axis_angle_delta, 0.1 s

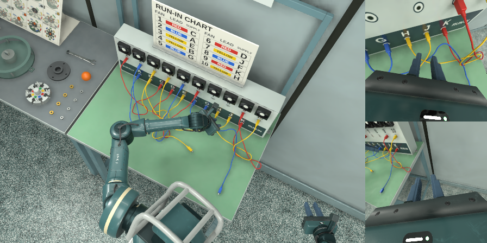R 419 -407 210, 75 39 -53, 46 -89 -1, 24. L 613 75 104, 53 -30 -79, -51 -86 -1, 24. Base. Camera -105 -54 1593, 40 16 -90, 46 -89 4

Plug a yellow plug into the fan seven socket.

right rotation: -0.66 0.56 -0.50 0.1; gripper: 2.4
left position: -1.8 1.9 0.4; rotation: 0.08 0.16 -0.98 13.7
base: 0.0 0.0 0.0
